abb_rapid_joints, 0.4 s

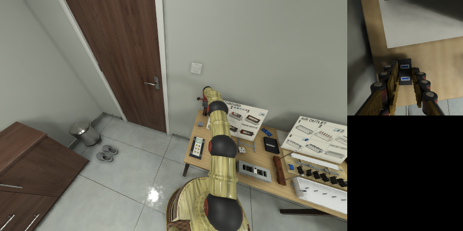R joints 15 69 11 39 -7 63 111, 811 -239 818, -7 -10 -99, -84 54 0, 22. Torso joints 255. Base. Camera 59 180 1742, 63 -7 -77, -12 -99 0
MoveAbsJ [14.8,69.4,10.5,38.9,-7.4,63.1,111.5], vmax, fine, tool0;
g_MoveTo 21.7;
Set_torso [255.0];
Set_base [0.0,0.0,0.0];

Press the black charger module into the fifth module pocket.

MoveAbsJ [14.4,64.2,11.6,42.7,-7.4,63.6,111.8], vmax, fine, tool0;
g_MoveTo 11.2;
